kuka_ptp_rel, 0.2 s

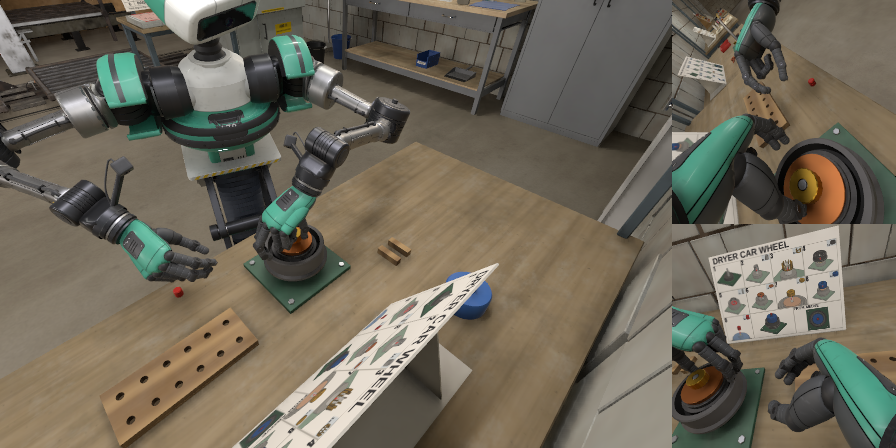R joints 77 75 -72 119 94 -33 49, 498 -127 994, -7 74 -67, 100 10 0, 28, tips 15 25 125, 23 68 126, 6 68 126, -10 41 66, -21 39 60. L joints 81 37 -65 98 91 -71 -20, 501 26 973, -1 0 -100, -24 97 0, 72, tips 12 1 124, 24 -86 126, 6 -86 125, -10 -40 66, -21 -39 60. Torso joints 230. Base. Camera 986 -67 1471, -67 29 -68, 40 92 0

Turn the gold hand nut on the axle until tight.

R: PTP_REL {A1 0.02, A2 0.07, A3 0.00, A4 0.14, A5 -0.10, A6 0.01, A7 0.13}
L: PTP_REL {A1 0.54, A2 -0.92, A3 -0.79, A4 0.48, A5 -3.52, A6 1.31, A7 6.14}
L: GRIP(55.3)
L: SET_thumb({thumb_x -0.2, thumb_y -3.5, thumb_z -0.3})
